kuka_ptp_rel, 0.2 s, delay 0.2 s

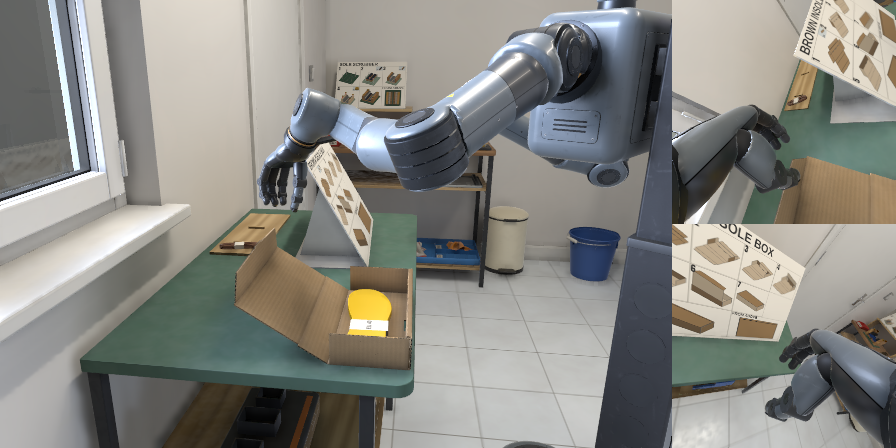R joints 10 29 -30 129 7 -92 43, 501 -145 206, -1 0 -100, 100 0 -1, 60, tips 16 8 124, 27 85 125, 6 85 125, -16 85 121. L joints -6 69 -6 123 44 -61 28, 519 382 208, 2 10 -99, -99 11 0, 41, tips 17 -18 124, 26 -76 124, 6 -76 125, -15 -76 121. Torso joints 707. Base. Camera -341 1049 489, 70 -66 -29, -69 -73 -1

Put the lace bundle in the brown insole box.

R: PTP_REL {A1 -0.06, A2 0.01, A3 -0.03, A4 0.14, A5 -0.07, A6 -0.05, A7 0.03}
R: GRIP(60.3)
L: PTP_REL {A1 -0.20, A2 0.03, A3 0.17, A4 0.12, A5 0.00, A6 0.03, A7 0.01}
L: GRIP(41.2)
SET_base({forward 40.6, left 0.1, turn_left 0.18})
